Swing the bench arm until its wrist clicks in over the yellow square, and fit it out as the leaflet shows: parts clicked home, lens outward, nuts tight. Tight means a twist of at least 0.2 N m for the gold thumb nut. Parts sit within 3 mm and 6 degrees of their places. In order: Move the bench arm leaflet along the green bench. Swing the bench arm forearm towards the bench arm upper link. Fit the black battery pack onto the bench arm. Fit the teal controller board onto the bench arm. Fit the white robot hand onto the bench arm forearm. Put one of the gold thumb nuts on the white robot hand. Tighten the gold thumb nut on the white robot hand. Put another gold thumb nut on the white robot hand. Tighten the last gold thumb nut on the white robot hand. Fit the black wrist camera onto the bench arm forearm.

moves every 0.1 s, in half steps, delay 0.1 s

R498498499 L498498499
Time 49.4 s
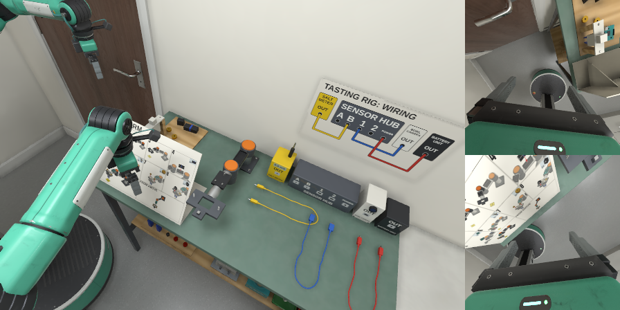C549 R442653357500600501554501416110e418614268 L377642476499600500555500416110e291599508

R498494499 L498494499
R498482499e502484505 L496482499e504486499
R496466501e502466505 L496466501e502468501
R496452501e502454505 L496452501e503456499
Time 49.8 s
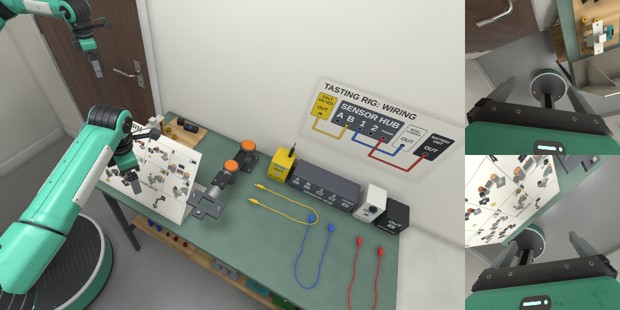C549 R442649357500600501554501416110e418610268 L377638476499600500555500416110e291596508

R496446499e502454505 L496446501e505456498
R498448499e502456505 L498448499e505458498
R498454499e502458505 L498456499e504460499
R497458501e502458505 L498460499e504462499
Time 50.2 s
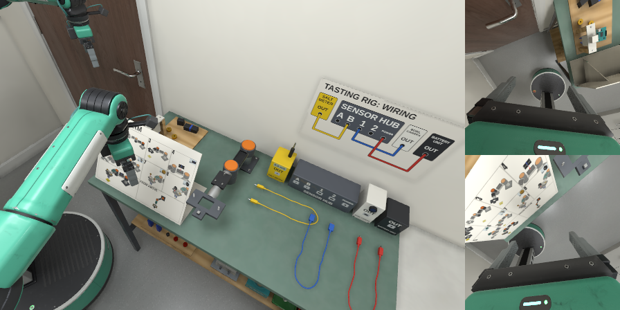C549 R442639357500600501554500416110e418601268 L377628476499600500555500416110e291586507

R497460501e503460503 L498462499e504462501
R496458501e503458503 L496458499e504460499
R496458499e501458503 L496458501e504460501
R498466499e501460503 L496466501e504462501
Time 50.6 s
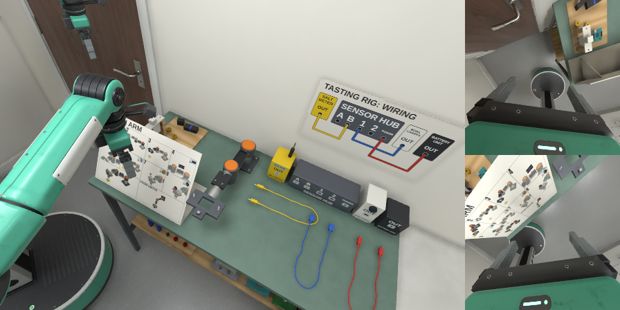C549 R442630357500600501554501416110e418592268 L377619476499600500555500416110e291577507

R498482499e503476503 L498482499e504478501
L498494499
hold
hold
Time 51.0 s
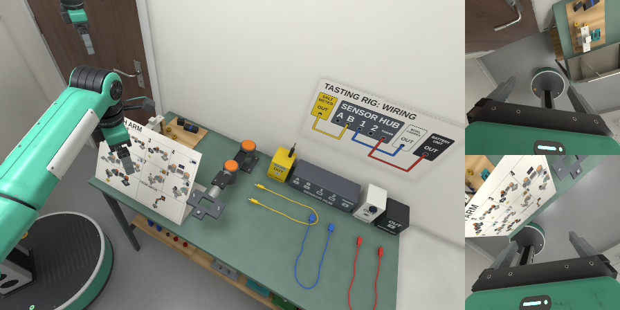C549 R442628357500600501554501416110e418589268 L377617476499600500555500416110e291574508

hold
R502502530493516495492
R508510565484534492481
R513514592476548489500
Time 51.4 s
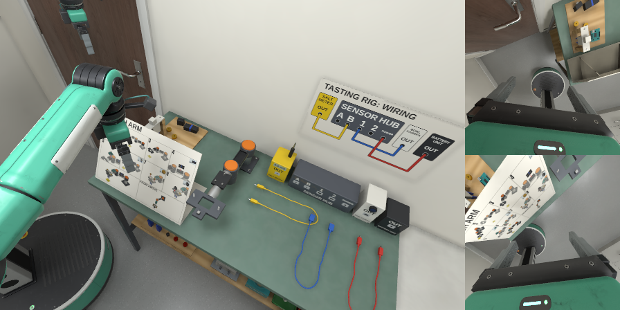C549 R443629363503600495544495410091e421585276 L377617476499600500555500416110e291574508

R513516605474556490489e533454648
R512518607473558492500e524462662
R510516606472558494489e515476669
R508514605471558498500
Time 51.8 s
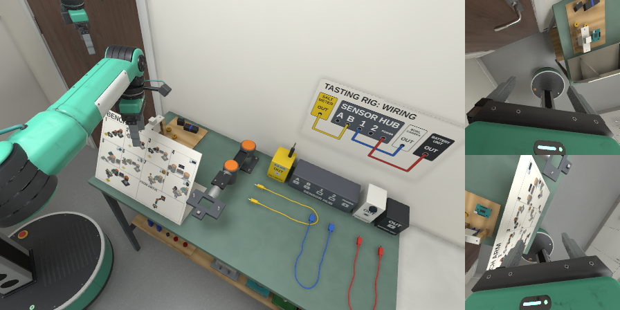C549 R446633383502597476508476403071e426578300 L377617477499600500555500416110e291574508

R506516606471560502489e493504681
R505524604473558505500e482520677
R502528592475552506500
R496536552483536505500
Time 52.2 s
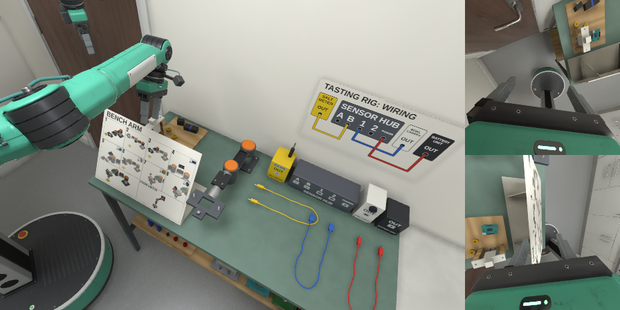C549 R448638406485590458469456416058e425579337 L377617477499600500555500416110e291574508

R490540511493518502500
R491526488500506500500
hold
R499498496
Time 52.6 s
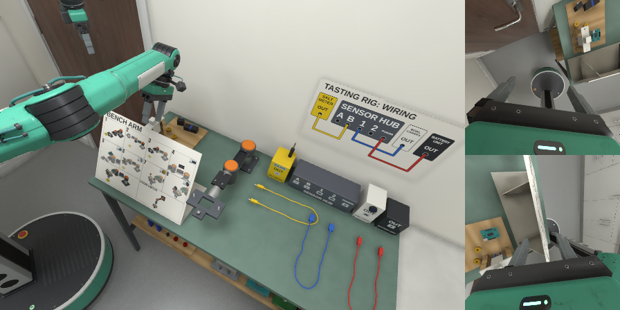C549 R446644410478587456460451423058e424585348 L377617476499600500555500416110e291574508

hold
R499504497500500500482
R495522490
R490540479
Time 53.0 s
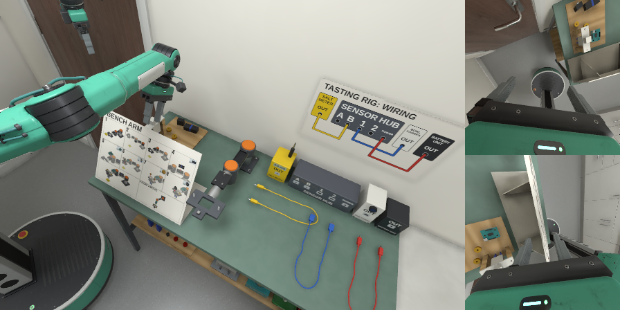C549 R446646410478587456460451423040e425586347 L377617477499600499555500417110e291574508

R488550474
R488550474
R489544479
R489532483
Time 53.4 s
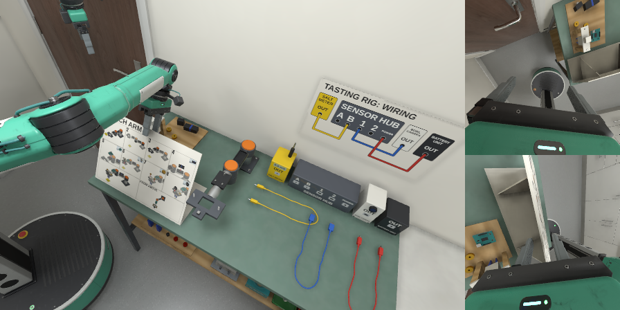C549 R444656405478587456460451423040e427589343 L377617476499600500555500416110e291574508

R490522486
R493514489e502506501
R496508492e499502502
R498502495500500500460
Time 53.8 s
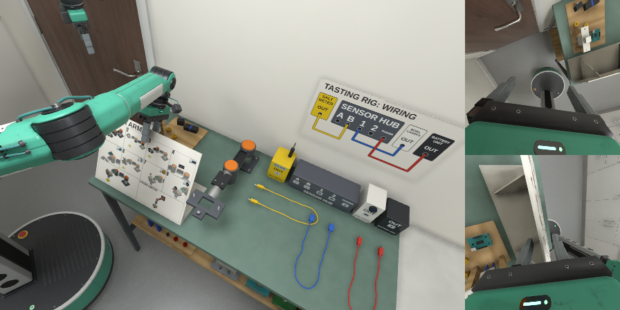C549 R443661403478587456460451423040e428591340 L377617476499600500555500416110e291574508

R497500497
R497500497
hold
R499500497
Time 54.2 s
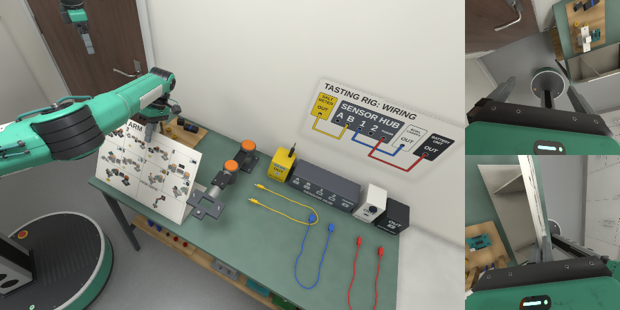C549 R443661403478587456460451423003e428590340 L377617476499600500555500416110e291574508

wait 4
R495482496
R489462494
R486444493
R484434490
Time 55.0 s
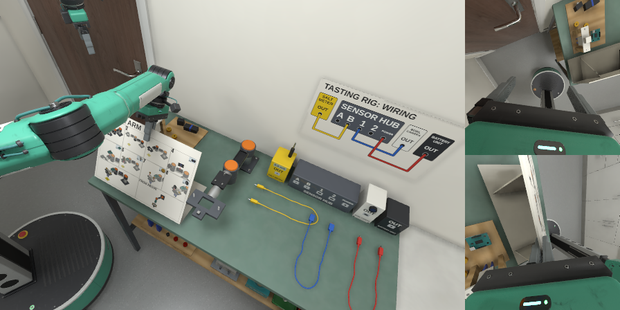C549 R442656402478587456460451423003e428587338 L377617477499600499555500416110e291574508

R482418485
R483404481e487454483
R482396479e478436485
R483394477e471428487
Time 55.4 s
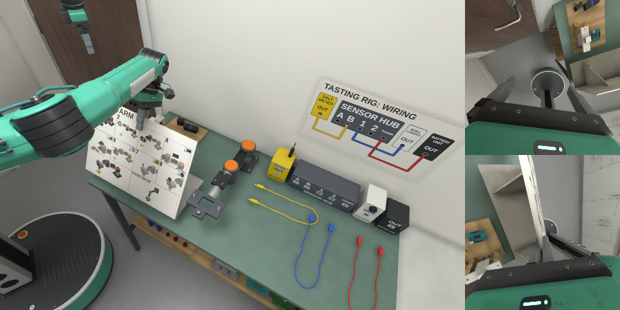C549 R438639399478587456460451423003e425576333 L377617476499600500555500416110e291574508

R483394477e473440488
R482398479e469442491
R483408481e467442496
R487424484e470452500
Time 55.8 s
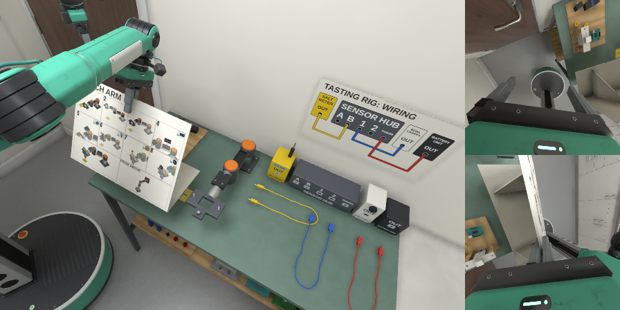C549 R435617395478587456460451423003e418562329 L377617476499600500555500416110e291574508

R493456491e482474504
R498484495e495494509
Re501502509
hold
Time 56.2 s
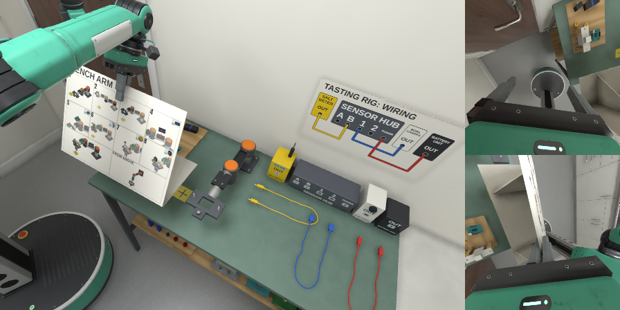C549 R434610393478587456460451423003e416559329 L377617477499600500555500416110e291574508

hold
hold
R494494498
R493494495
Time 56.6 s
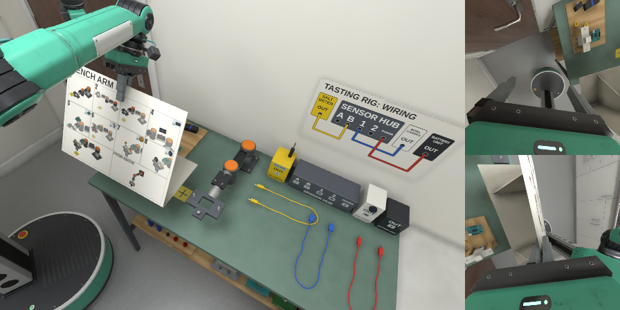C549 R434610393478587456460451423003e415558329 L377617476499600500555500416110e291574508

hold
R497496497499500502500
hold
hold
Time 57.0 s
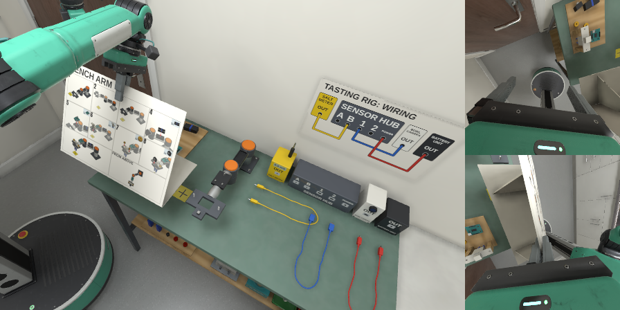C549 R433610393477587456460451423003e416558328 L377617476499600500555500416110e291574508

B500499500
B502495501
B505488503
B508481505
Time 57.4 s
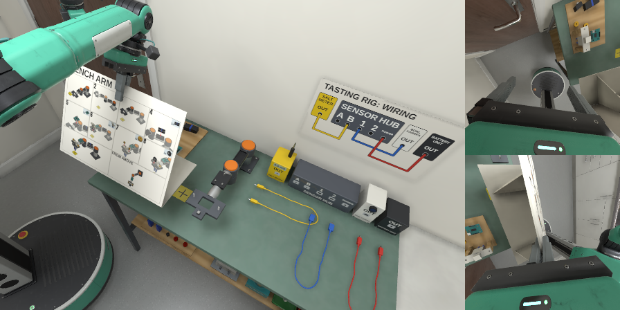C549 R434609393478587456460451423003e418558327 L377617476499600499555500417110e292574506

B510474506
B512468508
B515461510
R497496497 B518455511
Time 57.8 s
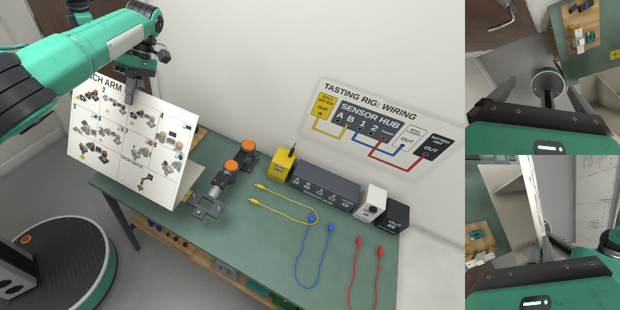C549 R444610388478587456462451422003e430558322 L386617470499600499557500418110e301574498

B520451512
B522446513
B523441514
B524438515
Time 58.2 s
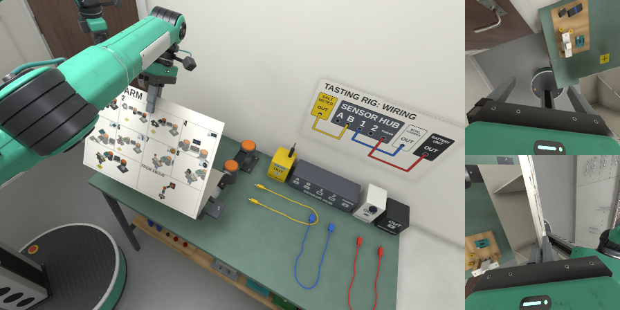C549 R462610381480587455465451420003e451558314 L401617461499600499560500420110e315574485

B526435516
B527433516
B527432516
B527432517
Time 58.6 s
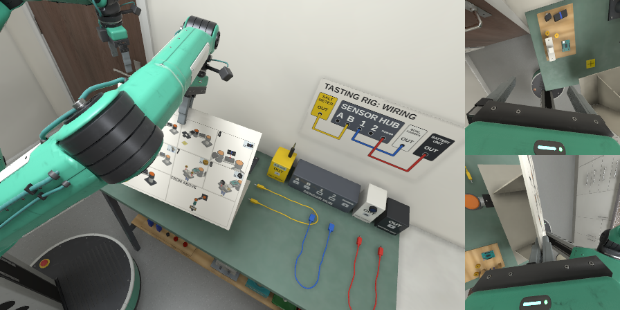C549 R486610372482587454469451419003e478558305 L421617449499600499564500423110e334574469

B527432517
B527433516
B527435516
B525438515
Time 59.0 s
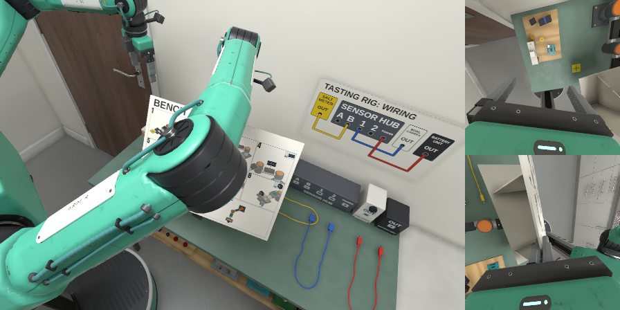C549 R510610364485587453473451417003e506558297 L442617438499600499567500426110e354574454

B523441514
B522445513
B521448513
B518454511
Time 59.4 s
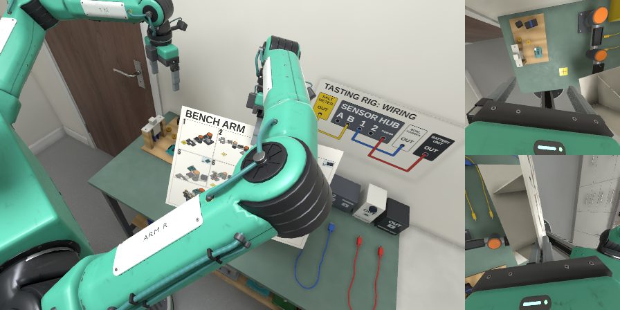C549 R530610359486587453476451416003e524558292 L458617430499600499570500429110e368574444

B516459510
B513466508
B511472507
B508479505
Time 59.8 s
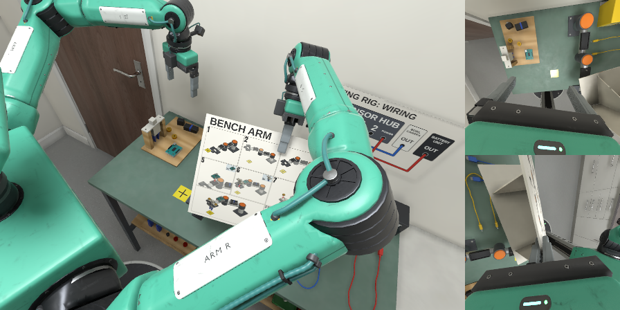C549 R547610355488587452478451416003e545558288 L473617423499600499572500431110e383574434

B506486504
hold
hold
hold
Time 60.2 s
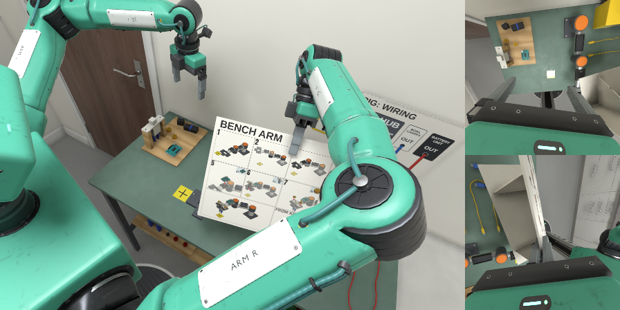C549 R551610354488587452479451415003e548558287 L477617422499600499573500432110e385574433

hold
hold
hold
R521498476500506500500
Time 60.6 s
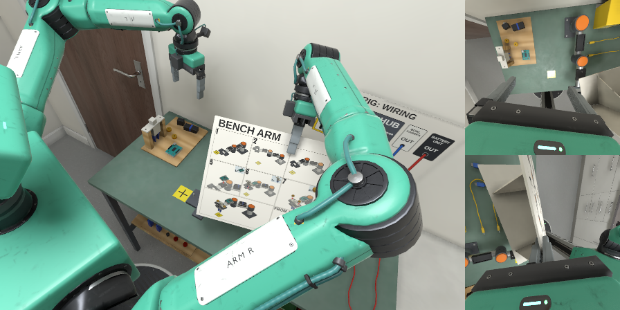C549 R550610354488587452479451415003e548558287 L476617423499600499573500432110e385574433

R542498456500510500500e518506466
R558500438500514500500e519506453
R568500430499516502500e519506450
R572500428497518501500e517508449
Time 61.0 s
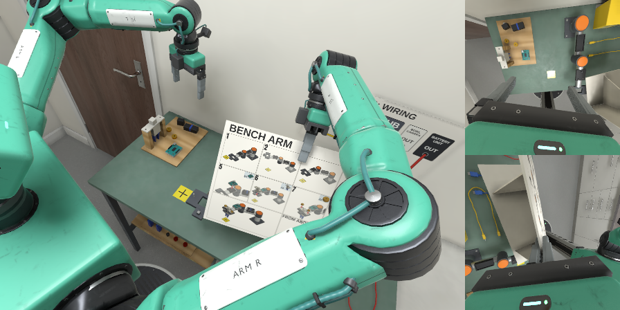C549 R560610345484587454472451417003e552559277 L476617422499600499573500432110e385574433

R570504431498518499500e515506452
R562522436500516500500e519516457
R554544444500514500500e522526464
R533572464e523534484
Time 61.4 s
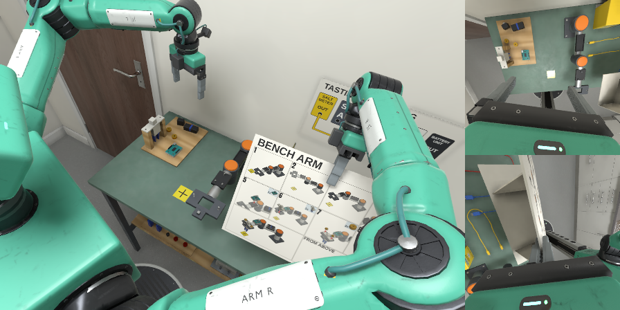C549 R575614331479587456462451421003e556562266 L476617422499600499573500432110e385574433

R513592484497504501500e522538500
R499600497e522542510
R494602501e520542513
R496596499e524552511
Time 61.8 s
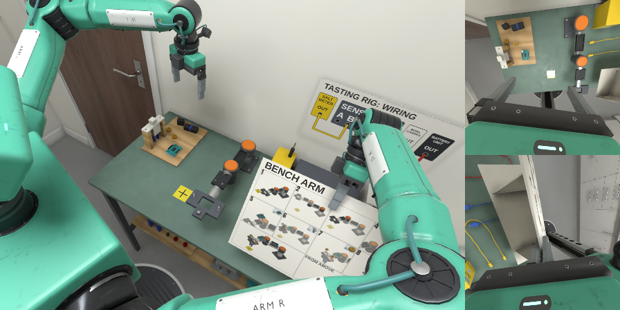C549 R578634328478587456460451423003e561570265 L476617422499600499573500432110e385574433

R495590497e526560508
R498570496
R497552498
R496538499
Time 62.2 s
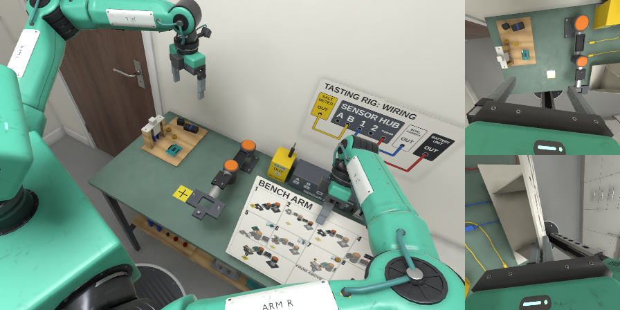C549 R578651328478587456460451423003e565578265 L476617422499600499573500432110e385574433

R496532499
R497518498
R498504499
hold
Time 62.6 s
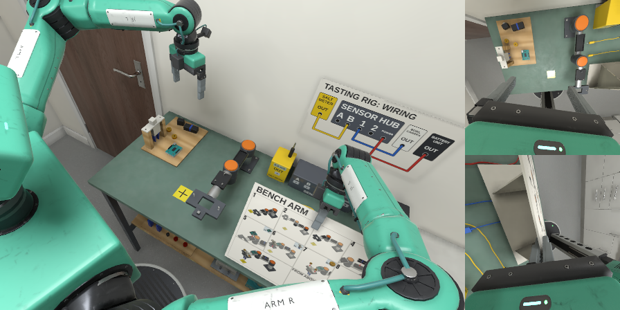C549 R578659328477587456460451423003e566582266 L476617422499600499573500432110e385574433

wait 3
R497496501
hold
R497496501
hold
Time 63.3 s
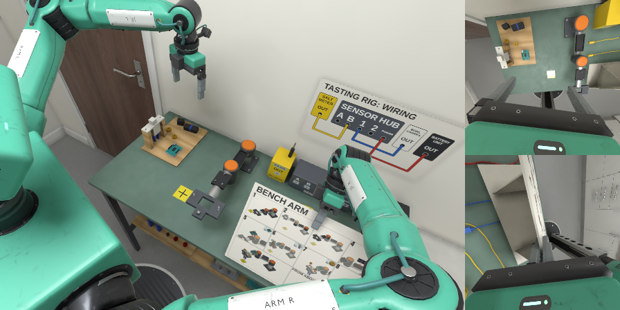C549 R578659328477587456460451423003e566582267 L476617422499600499573500432110e385574433

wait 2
R496498499
R494502498500500500500
R492504497
R494504498
R497504498e505518503
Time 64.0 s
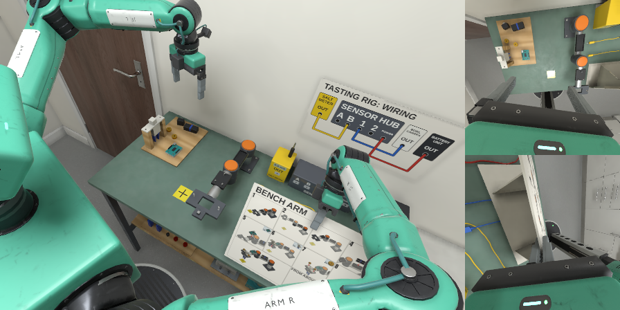C549 R577660328477587456460451423003e566582266 L476617422499600499573500432110e385574433

R498506499e507524500
R498506499e506520502
R498496499e500502507
hold
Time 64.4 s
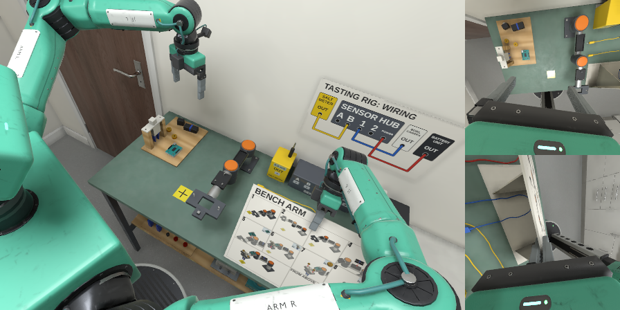C549 R577661328478587456460451423003e567585266 L476617422499600499573500432110e385574433

hold
hold
hold
hold
R497498498500500500540 L508520469500478500500
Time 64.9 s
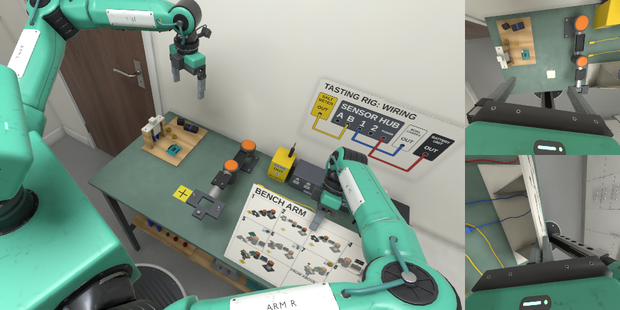C549 R577661328478587456460451423003e567584266 L476617422499600499573500432110e385574433

R499496502500500500540 L521542440500456500495
R505474511500500500536 L533556418500444500500
R512448525 L535560411501438498496e554490488
R517424535 L535564408499434497500e559486484
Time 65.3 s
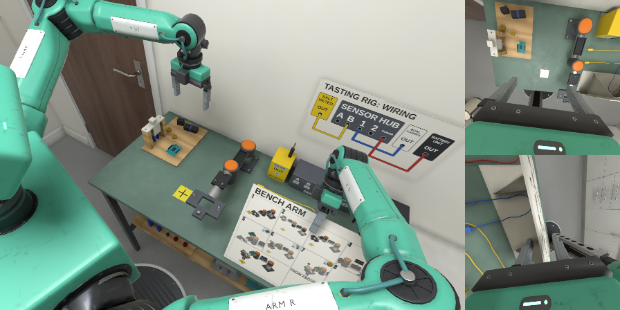C549 R578657330478587456460451423044e566583268 L482626410499600500591501458101e394572431

R518410538503498499504 L533562407498434499500e567488482
R512412511508494496500 L534562410498434499500e574490479
R504428472514488493504 L534562410498434499494e577492474
R494450436520486492500 L534562405499434497500
